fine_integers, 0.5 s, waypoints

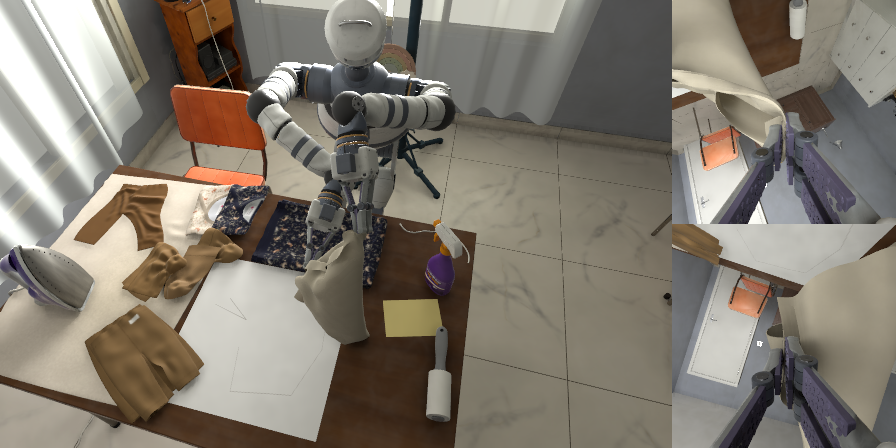R 646 33 208, 96 -3 -28, -6 95 -30, 2. L 650 153 392, 75 29 -59, -1 90 43, 3. Camera 1167 271 1064, -59 -19 -78, -27 96 -3
64603,3318,20819,-2666,18473,-2371,219,65020,15293,39172,2118,22441,5135,283

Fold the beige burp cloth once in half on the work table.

63967,1653,22833,-4756,18627,-3046,0,64310,16436,38837,6415,22262,6958,0
